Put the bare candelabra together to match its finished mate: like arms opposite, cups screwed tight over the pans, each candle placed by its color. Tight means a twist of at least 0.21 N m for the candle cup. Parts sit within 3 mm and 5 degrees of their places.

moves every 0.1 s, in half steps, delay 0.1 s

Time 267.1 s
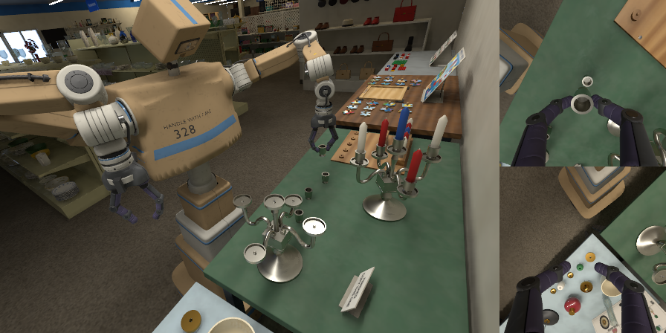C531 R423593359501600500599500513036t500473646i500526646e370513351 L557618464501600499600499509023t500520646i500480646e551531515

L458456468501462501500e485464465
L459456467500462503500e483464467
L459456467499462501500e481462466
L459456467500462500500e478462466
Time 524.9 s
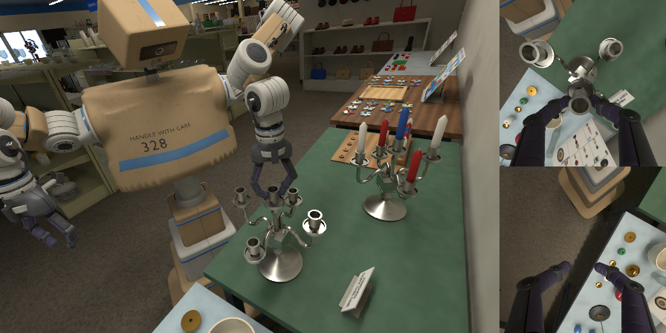C531 R381593344501600500598499480036t500473646i500526646e328513354 L503592369500600500600500507024t500517646i500476646e517506422

L501500501500598500500
L501498501500598500500
L500498503497596500500
L500498503497596500500
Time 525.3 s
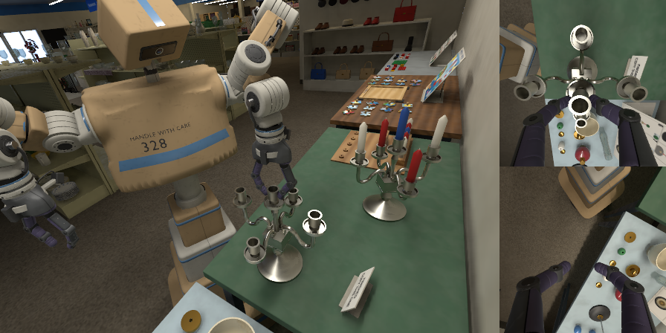C531 R380593344501600500598499480036t500473646i500526646e328513354 L503592368500600500581501441024t500517646i500476646e514504423

L500500503500598500500
L500500503500598500500
L500498503500598500500
L500498503499598499500
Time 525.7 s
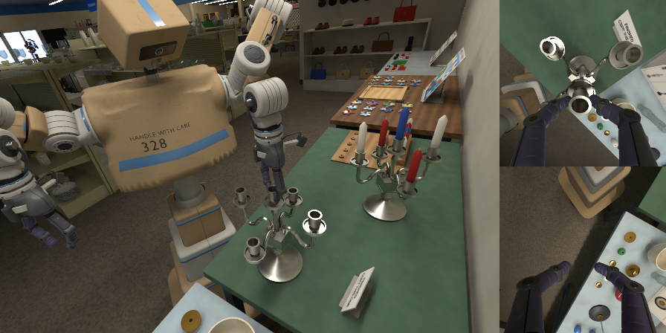C531 R380593344501600500598499480036t500473646i500526646e328513354 L503592368499600500525500403024t500517646i500477646e511502423

L500498503499598499500
L500500503499598501500
L500498506499598501500
L500498506500598500500
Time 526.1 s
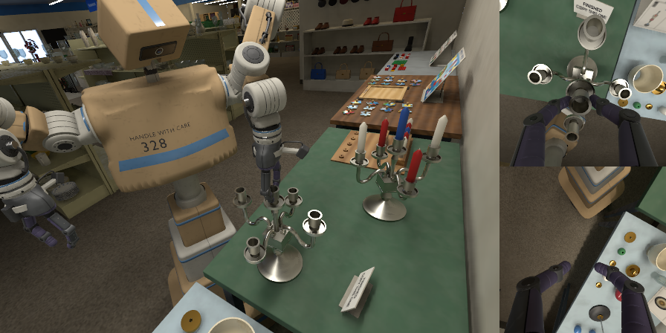C531 R380593344501600500598499480036t500473646i500526646e328513354 L502592368499600500456500410024t500517646i500477646e507499424

L501500504500598500500
L501498504499598501500i500513496
L500498506499596501500
L500500506497596500500
